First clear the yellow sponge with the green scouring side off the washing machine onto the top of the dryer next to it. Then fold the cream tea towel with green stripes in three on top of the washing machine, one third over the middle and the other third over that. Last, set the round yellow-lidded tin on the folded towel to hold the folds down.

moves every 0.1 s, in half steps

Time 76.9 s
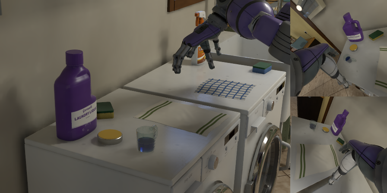C521 R555621690500600500404500472096t515488623i521606624m504606625r487607622e622609746 L537609606500600500596500528096t515512623i521394624m504394625r487393622e591575544

hold
R487506496t500505501i500495501m500495500r500495500
R464512493500500502500
R440520487498502502500i500495501m500495500r500495500
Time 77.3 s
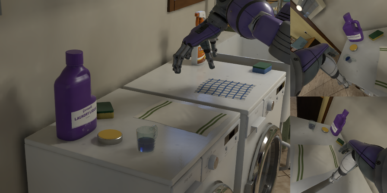C521 R550623689500600500404500472094t515493624i521601625m504602625r488602622e620608746 L537609606500600500596500528096t515512623i521394624m504394625r487393622e591575544

R421528483499502504500t500505500i500495500m500495500r500495500
R412532478499502504500m500495500r500495500
R404536478499502506500t500513502i500494501m500497500r500497500
R402536478499504506500t500501500i500500499m500498500
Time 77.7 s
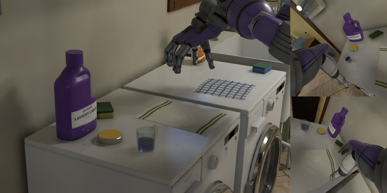C521 R532630684497600499404497473080t515501625i521595626m504597625r488597622e609601744 L537609606500600500596500528096t515512623i521394624m504394625r487393622e591575544

R402534478499504506500i500501500
R402534478499502506500
R400536477497502507500
R400536477497502507500e432476464
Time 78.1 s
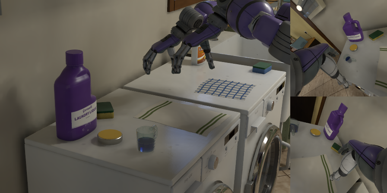C521 R512637680495600498403494475084t515498624i521597626m504596625r488597622e596593738 L537609606500600500596500528096t515512623i521394624m504394625r487393622e591575544

R402536478499502506500
R402536478499504506500
R404534478500504508500
R400534477
